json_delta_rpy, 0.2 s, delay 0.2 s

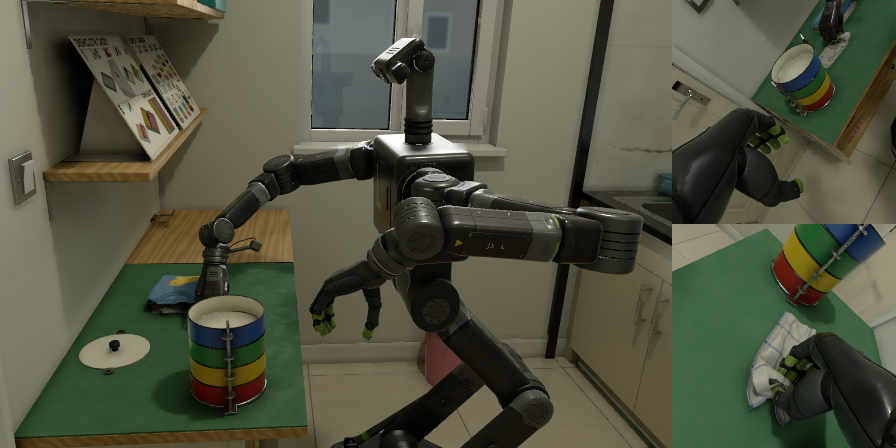R 471 -50 14, 1 0 -100, 5 100 0, 12, tips 16 35 123, 21 61 124, 4 62 124, -12 59 121, -28 61 109. L 226 435 245, 1 -1 -100, -87 50 -1, 50, tips 15 -15 125, 21 -79 126, 4 -80 125, -13 -79 122, -27 -82 109. Base. Camera 371 1274 700, -13 -94 -31, -99 13 3

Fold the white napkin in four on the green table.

{"right": {"position": {"x": -0.2, "y": 2.3, "z": 1.0}, "grip": 0.06, "thumb": {"thumb_x": -0.1, "thumb_y": 7.9, "thumb_z": -2.0}, "index": {"index_x": -0.1, "index_y": -3.6, "index_z": -0.2}, "middle": {"middle_x": 0.0, "middle_y": -2.7, "middle_z": 0.1}, "little": {"little_x": -0.1, "little_y": -0.9, "little_z": 0.0}}}
